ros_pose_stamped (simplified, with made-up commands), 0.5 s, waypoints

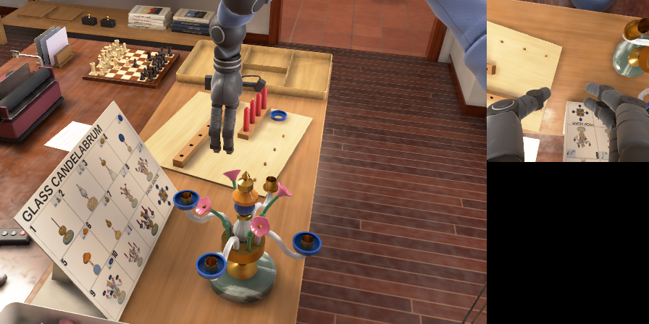R 524 -670 201, 1 1 -100, 59 81 1, 61, tips 0 -43 177, 15 41 178, -15 41 178. Base. Camera 961 223 861, -38 -71 -59, -89 46 3
pose: {position: {x: 0.5237, y: -0.6703, z: 0.2013}, orientation: {x: 0.310, y: 0.951, z: 0.006, w: 0.002}}
gripper: {position: 0.0613}
thumb: {thumb_x: 0.0000, thumb_y: -0.0426, thumb_z: 0.1766}
index: {index_x: 0.0152, index_y: 0.0414, index_z: 0.1779}
middle: {middle_x: -0.0152, middle_y: 0.0411, middle_z: 0.1780}
base: {forward: 0.0000, left: 0.0000, turn_left: 0.000}

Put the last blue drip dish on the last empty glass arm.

pose: {position: {x: 0.3745, y: -0.7981, z: 0.1730}, orientation: {x: 0.297, y: 0.955, z: 0.003, w: 0.003}}
gripper: {position: 0.0617}
thumb: {thumb_x: 0.0000, thumb_y: -0.0428, thumb_z: 0.1766}
index: {index_x: 0.0152, index_y: 0.0412, index_z: 0.1779}
middle: {middle_x: -0.0152, middle_y: 0.0414, middle_z: 0.1781}
base: {forward: -0.0001, left: -0.0001, turn_left: 0.000}
